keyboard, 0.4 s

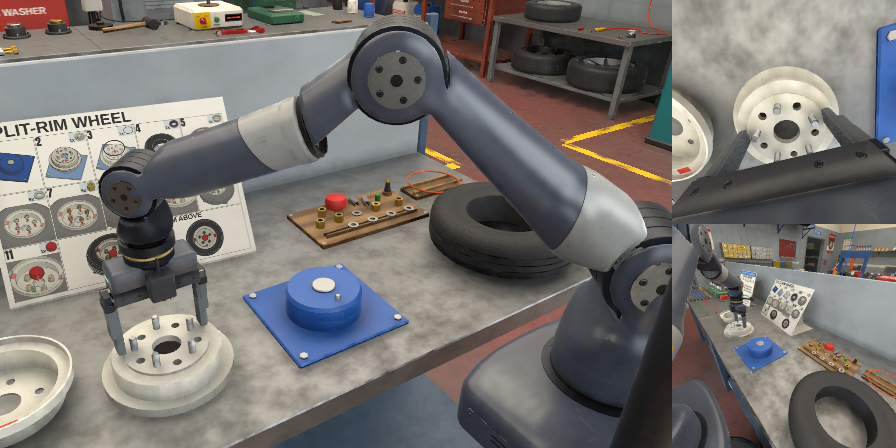R -235 512 623, 0 100 0, 83 0 55, 105. Base. Camera 573, 1 48 88, 100 -2 0

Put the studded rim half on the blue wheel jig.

> f1 x40
